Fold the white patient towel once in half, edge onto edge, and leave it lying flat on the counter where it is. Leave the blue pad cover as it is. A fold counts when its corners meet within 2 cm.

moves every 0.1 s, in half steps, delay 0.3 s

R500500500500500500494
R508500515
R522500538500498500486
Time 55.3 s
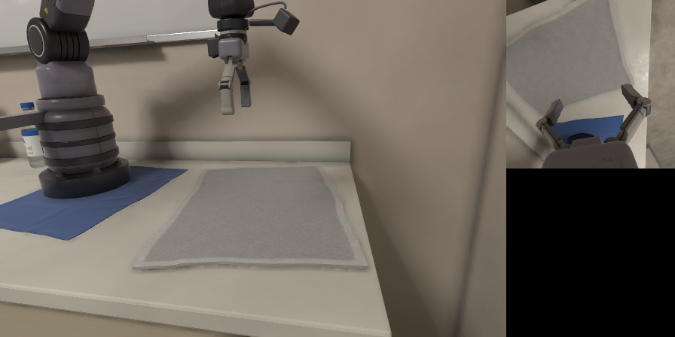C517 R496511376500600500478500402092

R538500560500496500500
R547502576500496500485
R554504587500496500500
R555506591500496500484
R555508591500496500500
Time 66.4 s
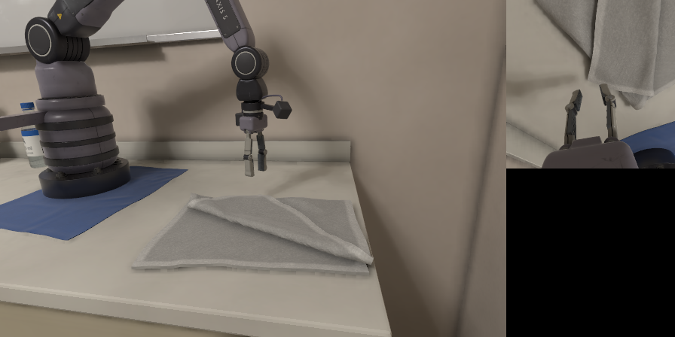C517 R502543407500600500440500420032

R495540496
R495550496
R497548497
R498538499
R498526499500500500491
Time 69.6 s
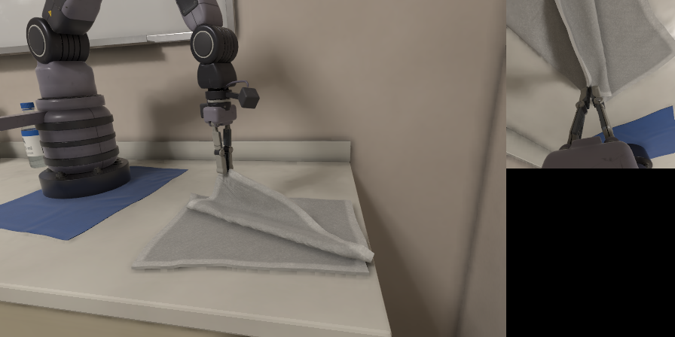C517 R486534386500600500441500419004

R444524421
R444542427
R450554432
R460560446
R468562458
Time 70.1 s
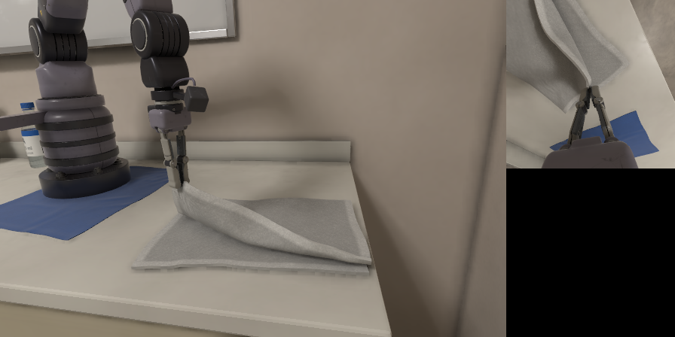C517 R470534365500600500441500419004

R480556472
R489544485
R497524495
hold
R500500500
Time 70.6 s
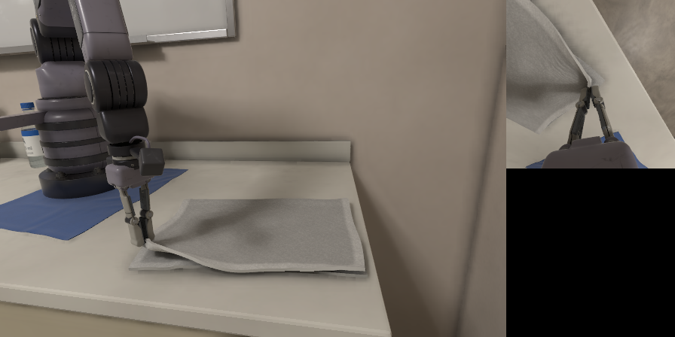C517 R460550351500600500441500419004

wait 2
R498500493
R495500488500500500516
hold
R498500496
hold
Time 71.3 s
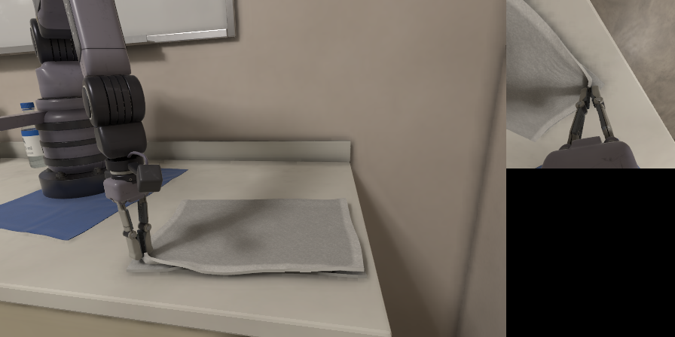C517 R460553350500600500441500419004

hold
hold
hold
R494494489
R484490478
R478494473
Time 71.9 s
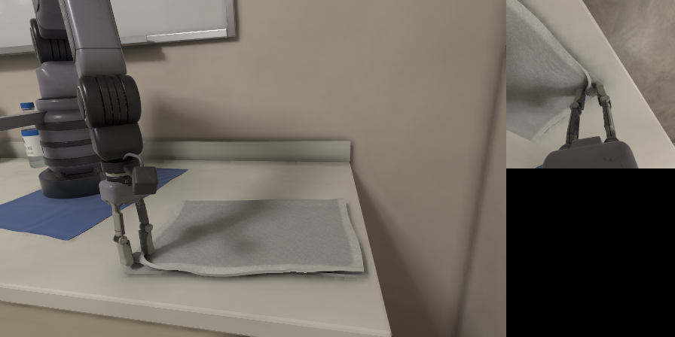C517 R459553348500600500441500419020

R477504472
R481512476
R489516482
R492514491
R495510493
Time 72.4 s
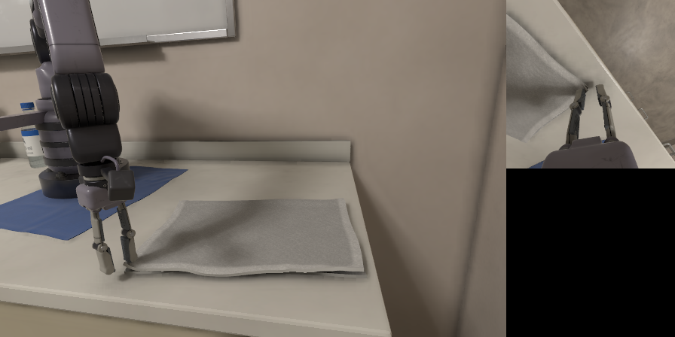C517 R455552342500600500441500419020

hold
R497498497
R498486499
R498470499500500500507
R500450500
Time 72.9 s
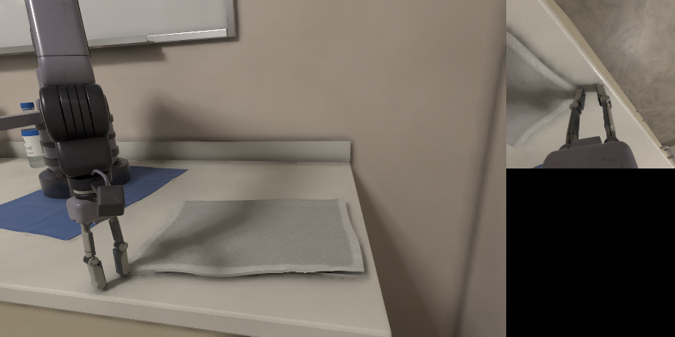C517 R453555340500600500441500419020

R500434500500500500526
R500422500
R500418500500500500528
R500426500
R499442502
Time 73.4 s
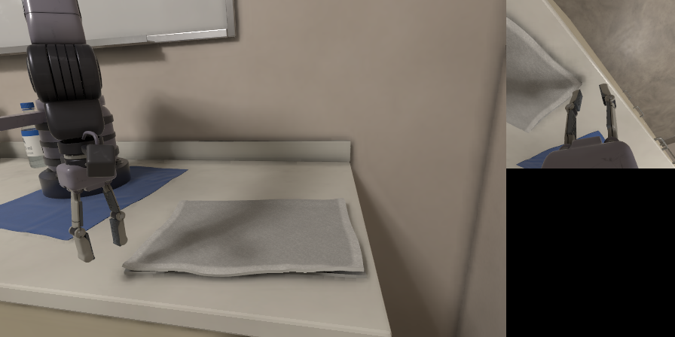C517 R453543340500600500441500419035

R500468500
R500490500
hold
R500500500
hold
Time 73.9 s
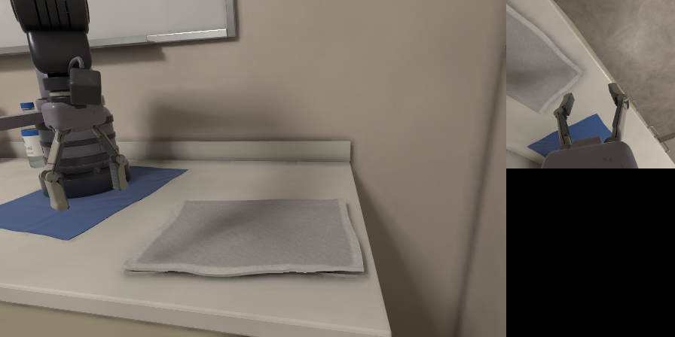C517 R453528340500600500441500419059

hold
hold
hold
hold
hold
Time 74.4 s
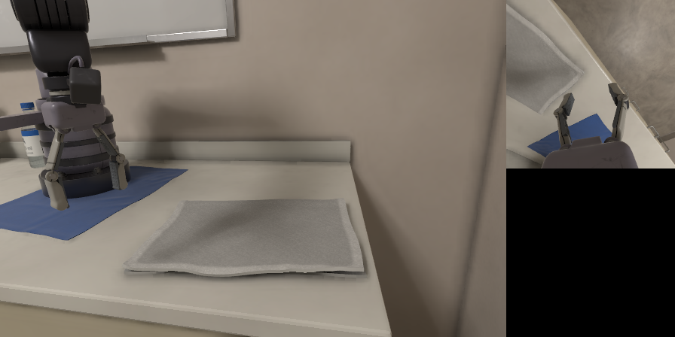C517 R453528340500600500441500419059

hold
hold
hold
hold
hold
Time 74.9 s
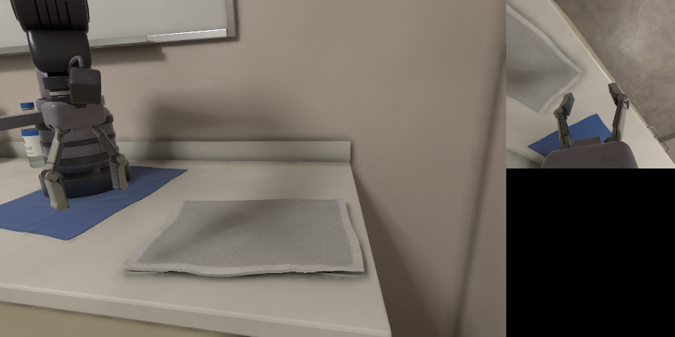C517 R453528340500600500441500419059

done
